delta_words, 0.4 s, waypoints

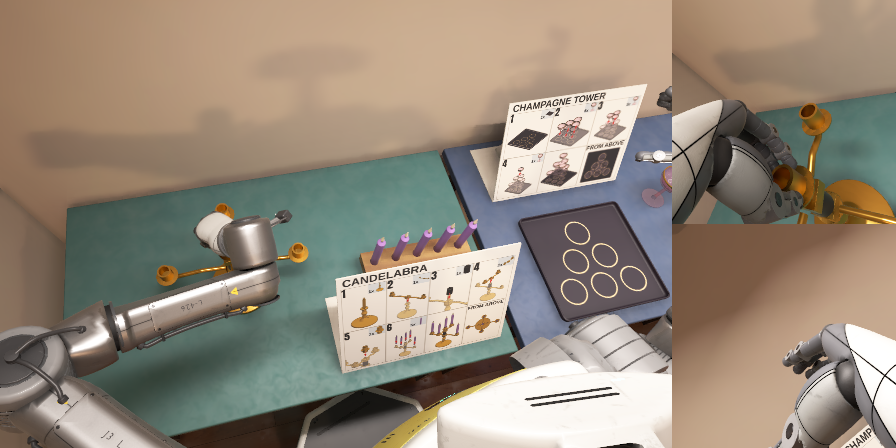R 596 565 495, -86 11 49, 44 -30 85, 104, tips 9 -10 133, 25 112 135, 7 113 135, -11 113 131. L -168 869 379, 0 100 0, 78 0 -62, 21, tips 15 -31 134, 25 -68 135, 6 -69 135, -11 -43 68. Base. Camera 1123, 6 89 45, 100 -7 0

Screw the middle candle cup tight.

R right 0 tipaway 0 L near 1 cw 51 close 16t501487497i500506499m500506498r500499496 B500500500
